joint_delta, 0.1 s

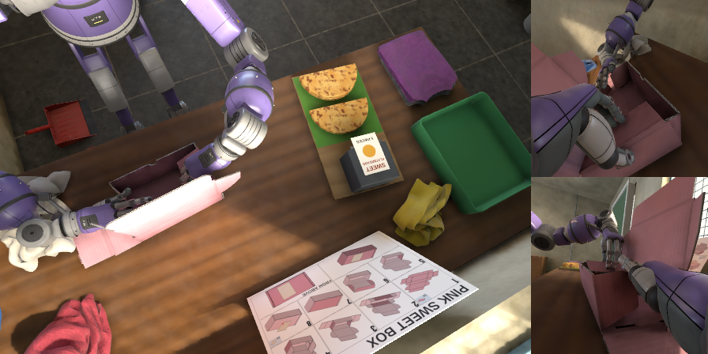R joints 64 48 -48 76 -38 60 110, 492 -138 13, -17 72 -67, 51 65 57, 29, tips 56 103 74, 26 141 101, 4 154 102, -18 145 98. L joints 78 25 -35 87 -99 88 130, 528 58 74, 0 -10 -100, 0 100 -10, 44, tips 15 -18 124, 23 -76 125, 6 -77 124, -10 -42 58. Torso joints 374. Base. Camera 776 39 843, -20 20 -96, 49 87 8

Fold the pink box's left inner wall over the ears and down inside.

R519490496451507546502499t499501500i501503496m500499500r499505491 L501497494496493501500485t503468491i499514497m500513497r500500500 B500500500
